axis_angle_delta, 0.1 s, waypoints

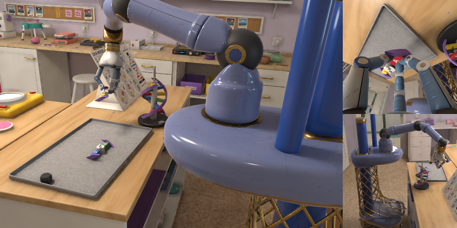R 527 -284 916, -3 30 -95, -99 -10 0, 6, tips 0 -22 146, 5 2 146, -5 2 147. Base. Camera 84 736 1270, 17 -91 -38, -98 -20 4

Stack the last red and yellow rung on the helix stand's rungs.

position: -2.4 -1.9 4.5; rotation: 0.10 0.10 0.99 8.1; gripper: 2.0; thumb: 0.0 2.2 -1.1; index: -2.8 -1.5 -2.4; middle: 2.9 -1.6 -2.5
base: 0.0 0.0 0.0
